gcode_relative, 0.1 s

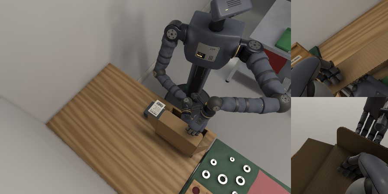R 576 65 199, 79 23 -57, 55 17 82, 67, tips 15 6 125, 21 88 126, 4 87 126, -12 89 122, -28 91 109. L 540 62 321, -15 -6 -99, -95 29 12, 43, tips 15 -17 124, 21 -76 125, 5 -74 125, -13 -78 122, -27 -79 109. Base. Camera 940 4 1386, -39 -21 -89, -39 92 -5

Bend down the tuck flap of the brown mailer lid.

T1 G91 G1 X-0.8 Y-0.2 Z-0.5 A0.0 B0.0 C0.0 S71.1
T1 M100 (thumb) 0.0 -4.5 0.0
T1 M100 (index) 0.0 3.7 0.0
T1 M100 (middle) 0.0 3.7 0.0
T1 M100 (ring) 0.0 5.2 -0.1
T1 M100 (little) 0.3 1.9 -0.8
T2 G91 G1 X0.0 Y0.0 Z0.0 A0.0 B0.0 C0.0 S42.5
